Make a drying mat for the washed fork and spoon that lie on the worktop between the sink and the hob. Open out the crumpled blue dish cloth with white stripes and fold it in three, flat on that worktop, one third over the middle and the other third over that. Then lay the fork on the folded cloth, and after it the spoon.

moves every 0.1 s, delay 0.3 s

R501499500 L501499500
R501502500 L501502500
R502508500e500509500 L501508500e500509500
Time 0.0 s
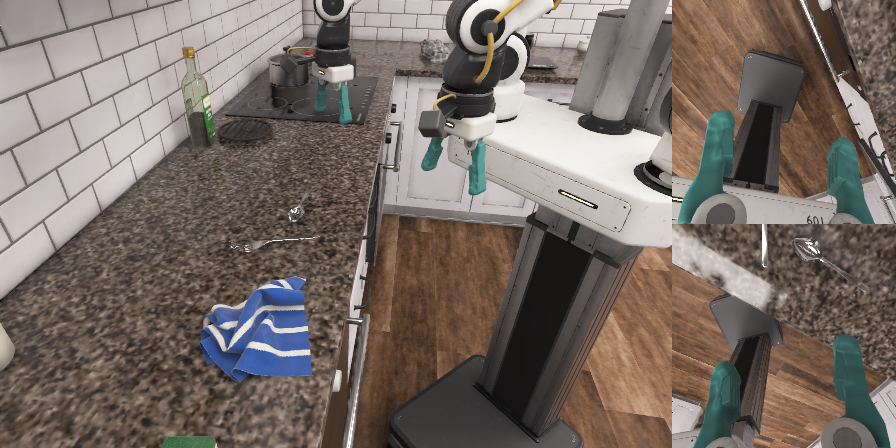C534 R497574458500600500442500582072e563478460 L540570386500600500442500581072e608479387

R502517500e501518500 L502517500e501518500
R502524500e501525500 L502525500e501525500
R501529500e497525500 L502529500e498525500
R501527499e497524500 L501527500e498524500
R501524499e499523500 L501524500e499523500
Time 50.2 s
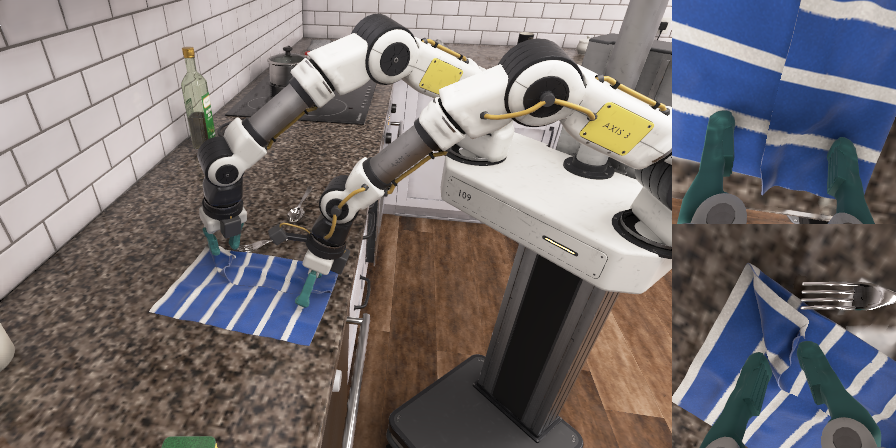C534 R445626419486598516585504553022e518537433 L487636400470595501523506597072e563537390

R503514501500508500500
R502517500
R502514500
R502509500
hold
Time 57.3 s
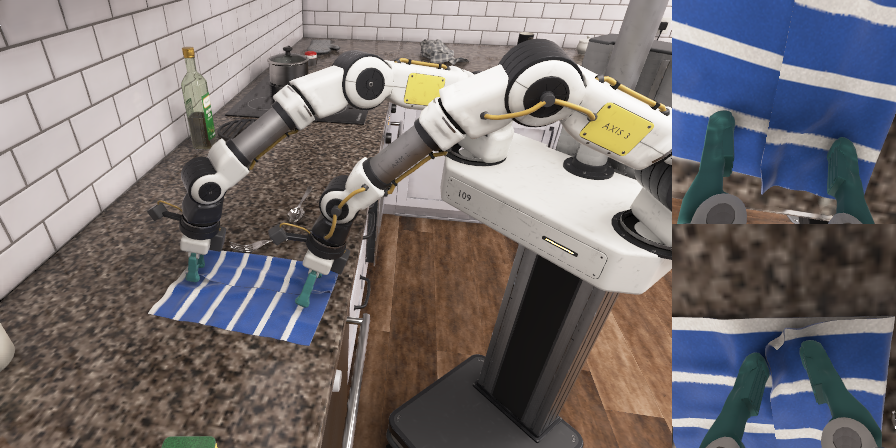C534 R432634411475597500499500600026e510550439 L487636400470595501523506597072e564537390

R496488477500500501500 L503477491
R498478478500500503500 L504476484501500500468
R501469480500500507500 L507477473502499500500
R503467480500500512500 L510480463503498500500
R505474478500500516500 L513485454503496500500
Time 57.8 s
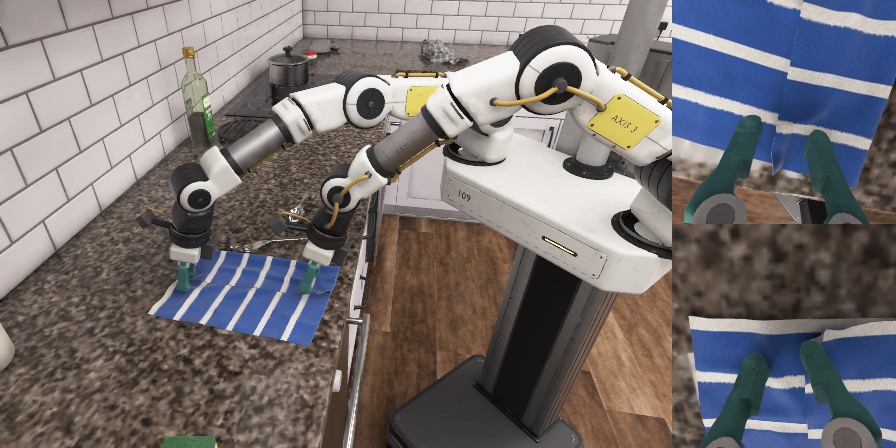C534 R429632402475597500499500600026e510557435 L487629398470595500523507597027e566533389

R506484477500500517500 L514491450504496500500
R505493481500500515500 L512496458503497500500
R503496486500500511500 L509499469503498500500
R502498494500500506500 L505499485
R502499498500500503500 L503499494
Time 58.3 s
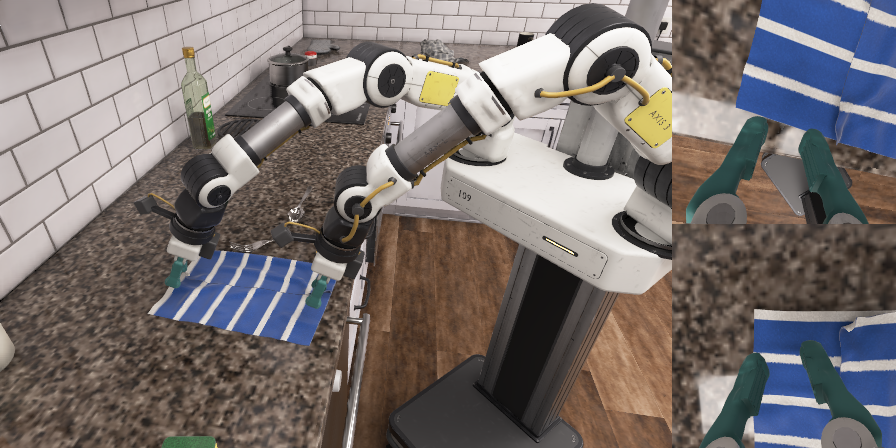C534 R430621392455589500499500600026e516545430 L492621379469595503518502598026e571526378

R502499501
hold
hold
R495507500 L496507501
R488516500500501500500 L490516502
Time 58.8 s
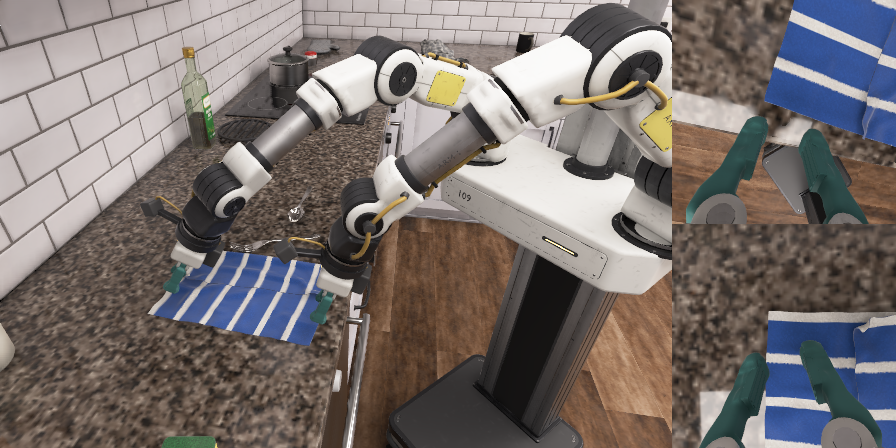C534 R431621390448586500499500600026e520543426 L493621373469595505517501599026e573525372

R480526500500502500500 L484526504
R476529500500503500500 L482529504
R481526501 L486527504500501500500
R490520501 L492520502
R497512501 L498512501
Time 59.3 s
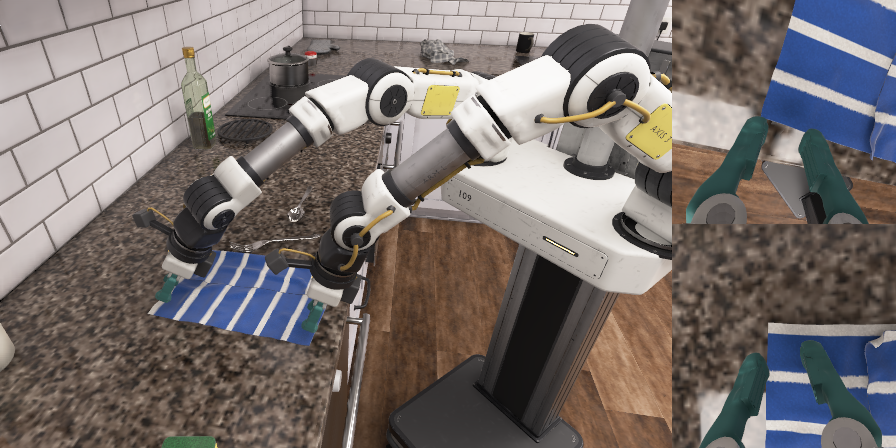C534 R425628389449586501501500600026e517551426 L489628374470595505517500598026e569530373

R501507501500500501500 L501507500
R503503501 L502503500
R503502501 L502502500
hold
hold
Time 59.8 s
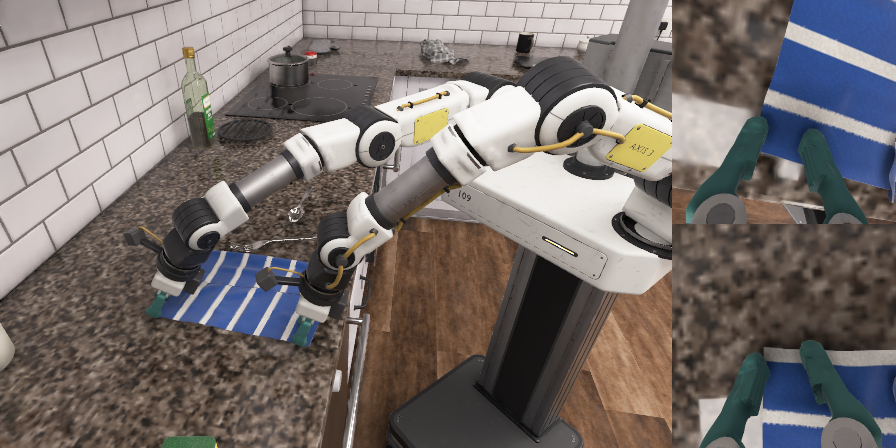C534 R420635389449586501502500600026e514570426 L485636375469595505518501598026e564539373

hold
R502502501500500500490 L501502500500500499490
R502502501500500500490 L501502500500500499490
R502502501500500500490 L501502500500500500490
hold
R502501500500500499492
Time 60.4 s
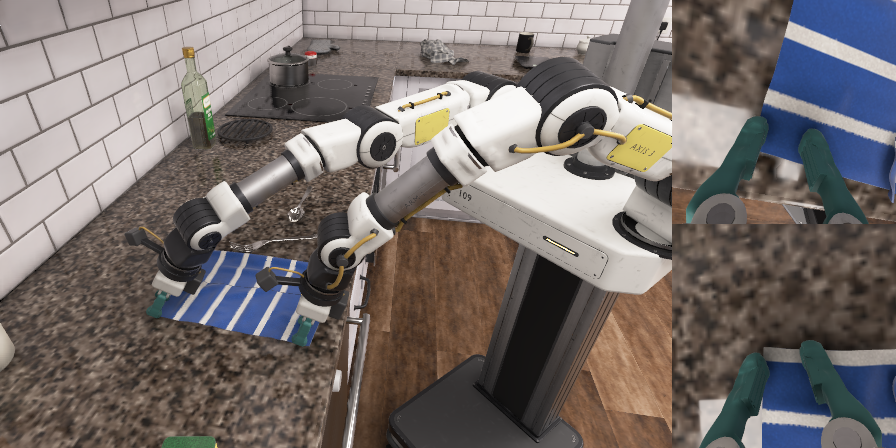C534 R421635390448585501502500600026e514571426 L485636375470595505518500598026e564539373

R502501500500500499492
R502501501500500500492
R503500501500500500495 L502501500500500499492
L502501500500500499492
L502501500500500500492
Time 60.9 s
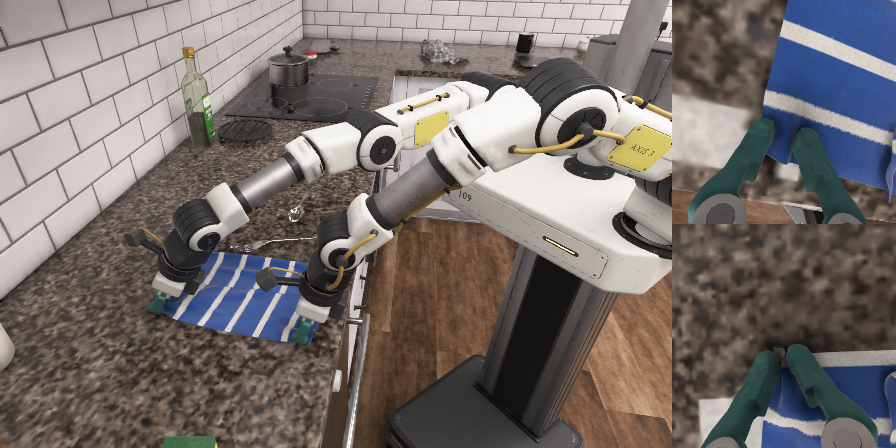C534 R420636389449586501502500600005e514573427 L485636375469595505518500598016e564539373

hold
hold
L502500499500500500495
hold
hold
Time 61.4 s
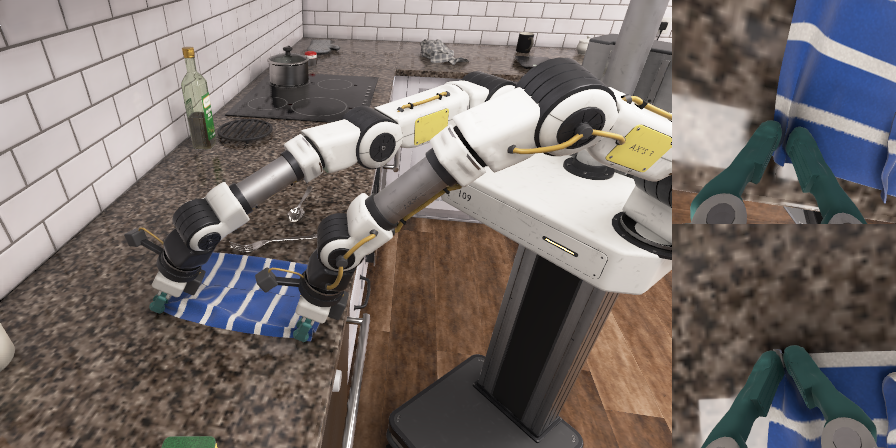C534 R421636389449586501502500600002e514571426 L485636375469595505518500598006e564539373

R502500501
hold
hold
hold
hold
hold
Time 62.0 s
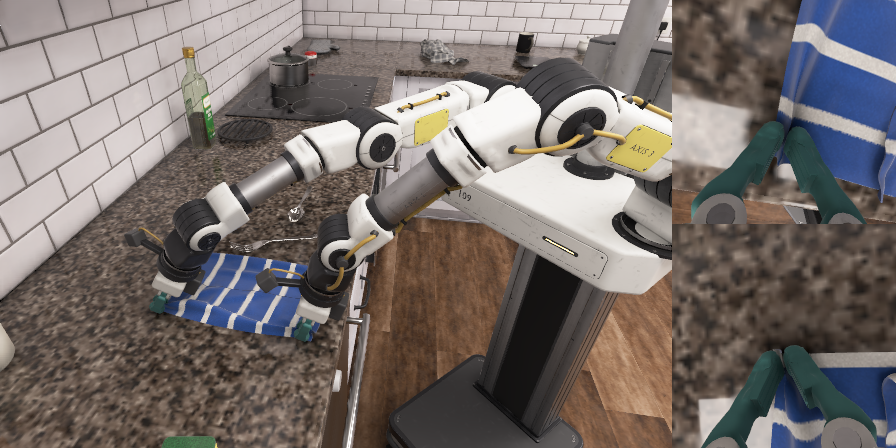C534 R421636389449586501502500600002e514571427 L486636375469595505518500598002e564539373

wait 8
R503494502500500499500 L502493502
R503486505500501498500 L502485505
R505474510500502497500 L503473510
R508466516499502495500 L506466516500501499500
R511465524499502494500 L508465525500502499500
R513470532499502493500 L510471533
R514482538500503493500 L511483538500502499500
